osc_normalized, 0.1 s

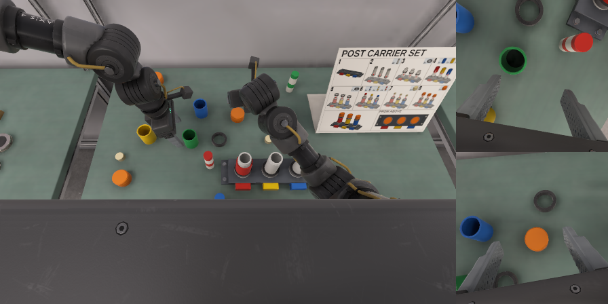R 560 -46 161, 60 13 -79, 22 -98 1, 78. L 435 155 154, 3 -19 -98, -98 -17 1, 78. Base. Camera 111 1 713, 41 0 -91, 0 -100 0

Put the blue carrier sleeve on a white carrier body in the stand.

[0.053, 0.138, -0.030, -0.004, 0.000, 0.047, -0.41, 0.047, 0.133, -0.027, -0.027, -0.004, -0.011, -0.42, 0.000, 0.000, 0.000]
